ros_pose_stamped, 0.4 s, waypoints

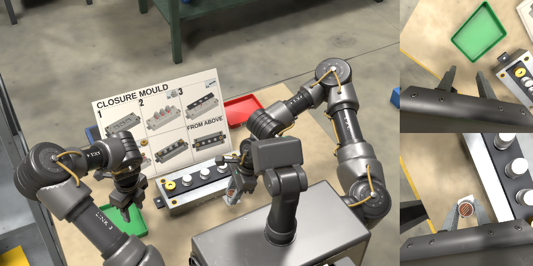R 417 -84 933, 7 33 -94, 97 -22 0, 33. L 448 220 1006, 0 0 -100, 50 -86 0, 46. Base. Camera -491 430 2299, 63 -29 -72, -44 -90 -3
right_pose: {position: {x: 0.4167, y: -0.0839, z: 0.9329}, orientation: {x: -0.770, y: -0.614, z: -0.135, w: 0.109}}
right_gripper: {position: 0.0330}
left_pose: {position: {x: 0.4476, y: 0.2202, z: 1.0065}, orientation: {x: 0.965, y: 0.261, z: 0.001, w: 0.001}}
left_gripper: {position: 0.0457}
base: {forward: 0.0000, left: 0.0000, turn_left: 0.000}

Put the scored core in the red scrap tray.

right_pose: {position: {x: 0.4792, y: -0.2277, z: 0.9721}, orientation: {x: -0.889, y: -0.425, z: -0.154, w: 0.077}}
right_gripper: {position: 0.0000}
left_pose: {position: {x: 0.4467, y: 0.2201, z: 1.0062}, orientation: {x: 0.965, y: 0.261, z: 0.001, w: 0.001}}
left_gripper: {position: 0.0452}
